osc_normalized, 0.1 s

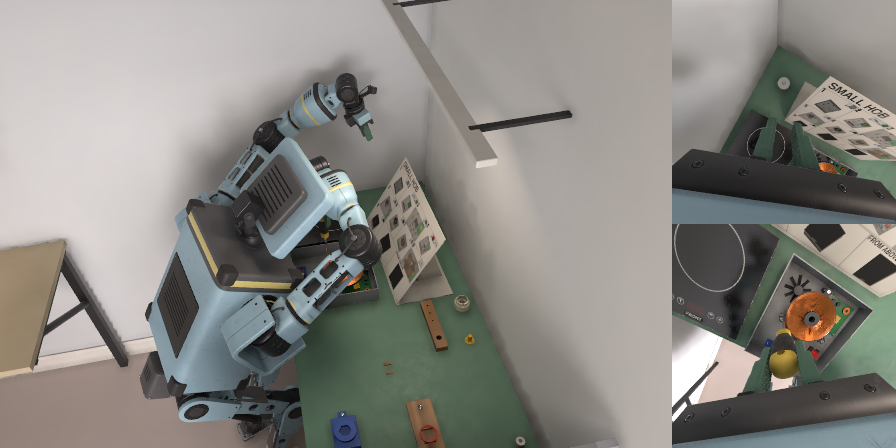R 395 89 224, 1 -1 -100, 43 -90 1, 31. L 662 270 353, 29 -1 -96, 0 -100 1, 22. Base. Camera -68 -1159 1454, 28 67 -68, 89 -44 -8

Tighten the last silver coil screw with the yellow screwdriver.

[0.005, 0.003, -0.001, -0.005, 0.007, 0.344, 0.61, 0.000, 0.000, 0.000, 0.000, 0.000, 0.000, 0.60, 0.000, 0.000, 0.000]
